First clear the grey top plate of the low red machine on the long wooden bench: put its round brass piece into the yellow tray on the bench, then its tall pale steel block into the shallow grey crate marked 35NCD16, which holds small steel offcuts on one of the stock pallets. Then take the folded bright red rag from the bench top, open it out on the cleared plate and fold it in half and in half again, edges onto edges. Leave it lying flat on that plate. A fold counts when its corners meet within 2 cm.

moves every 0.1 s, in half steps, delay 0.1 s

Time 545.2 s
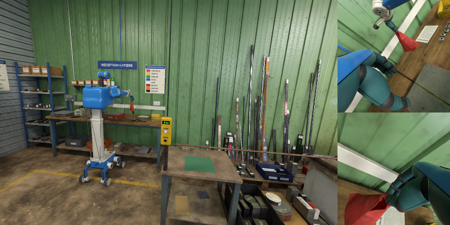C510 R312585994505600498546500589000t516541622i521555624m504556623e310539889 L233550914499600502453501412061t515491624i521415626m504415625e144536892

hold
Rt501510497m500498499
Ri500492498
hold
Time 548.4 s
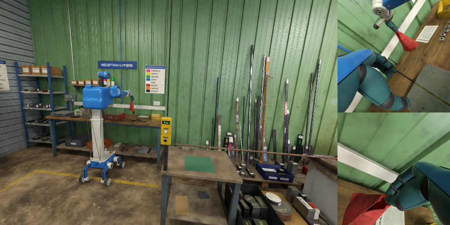C510 R312585994505600498546500589000t516541623i521555625m504553624e310539889 L233550914499600502453501412061t515491624i521415626m504415625e144536892

hold
R499492492 L502500499501496497500t500498500m500502500
R497486490 L504504501502492493500t500488500i500510500m500512500
R494476487500502500500 L507512502505488488500
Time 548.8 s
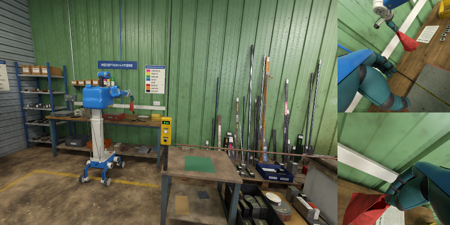C510 R312585993505600498546500589000t516541623i521555625m504553624e311539889 L233550915500600502454502411059t515490624i521415626m504417625e144536892

R491466484500504500500 L509518503507482483500t500491500i500511500m500505500
R490462482500506500500 L508522506506478481500t500497500m500503500
R489462480 L509522508508478479500
R488462481500504500500 L509522510508478479500t500492498i500507498m500505499
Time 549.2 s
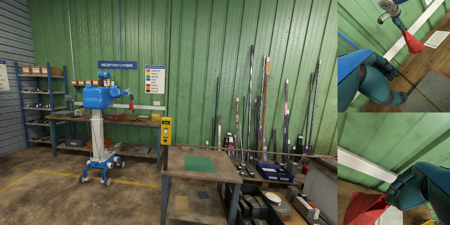C510 R310579991505600498549499587000t516541623i521555625m504553624e313538889 L235554916511599507467510406037t515479625i521428626m504426625e142541891

R490462482500504500500 L511524507508478479500t500499500i500500499m500501500
R490462482501506502500 L513524506508478479500
R490464482 L513524506508478479500
R489466480500504500500 L511524507508478479500
